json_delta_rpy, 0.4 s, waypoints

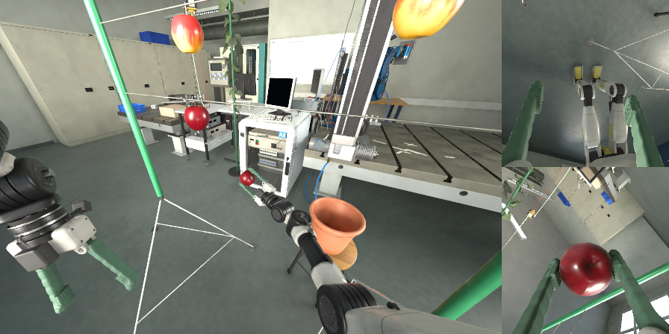R 923 -202 852, 92 35 14, -8 55 -83, 71. L 501 227 919, -23 -20 -95, -9 -97 22, 124. Camera 247 -25 1311, 83 -24 -50, -28 -96 0

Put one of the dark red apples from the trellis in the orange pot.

{"right": {"position": {"x": 0.5, "y": 0.5, "z": -98.1}, "grip": 0.47}, "left": {"position": {"x": 0.9, "y": -0.4, "z": -98.9}}}
